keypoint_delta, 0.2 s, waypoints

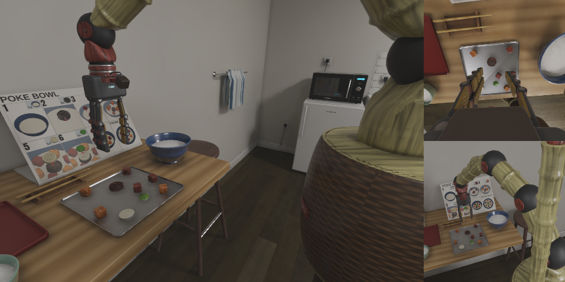R -274 222 577, 1 100 -1, 55 0 84, 56. Base. Camera 1242, 1 35 94, 100 -2 0

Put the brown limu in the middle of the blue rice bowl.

R488564496491500504502501497 B501500500
